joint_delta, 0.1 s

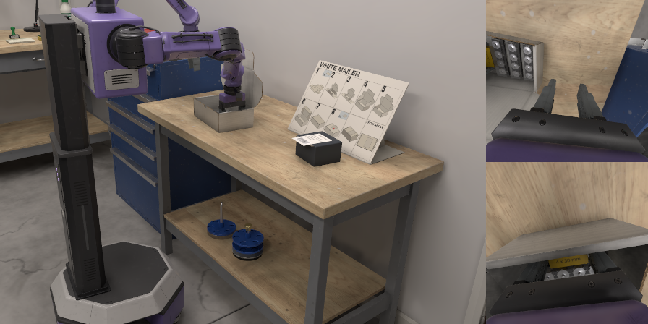R joints 93 9 59 78 -60 -71 -7, 511 -12 19, 0 0 -100, -100 -3 0, 74. L joints 156 14 3 117 -13 -43 28, 467 273 191, 9 1 -100, -3 100 0, 43. Torso joints 770. Base. Camera -316 -1701 670, 42 81 -40, 89 -45 2

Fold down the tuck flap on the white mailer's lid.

R504501501503503497501510 B500500500
